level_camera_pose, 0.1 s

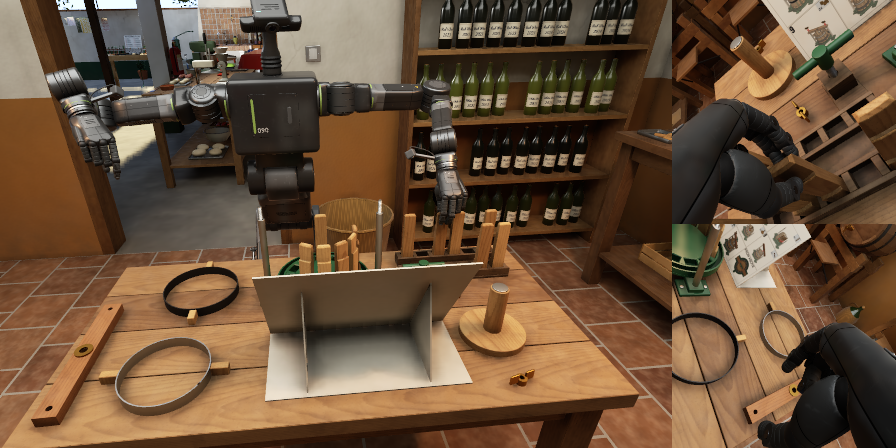R -562 318 942, 0 100 -1, 71 0 -70, 35, tips 14 12 124, 15 81 125, 7 44 74, -10 40 66, -22 39 60. L 300 514 1042, 0 100 0, -8 0 100, 16, tips 15 -31 124, 24 -62 125, 6 -61 125, -10 -40 66, -22 -39 60. Base. Camera 664, -1 45 89, 100 2 0
R360579485500600499571500430035t500500500i500500500m500500500r500500500l500500500 L575628511500600500492500600016t500500500i500500500m500500500r500500500l500500500 B500500500

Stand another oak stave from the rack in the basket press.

R360579486500600499571500430035r500499500l500500499 L575629510500600500492500600008t500496500i500504500m500505500
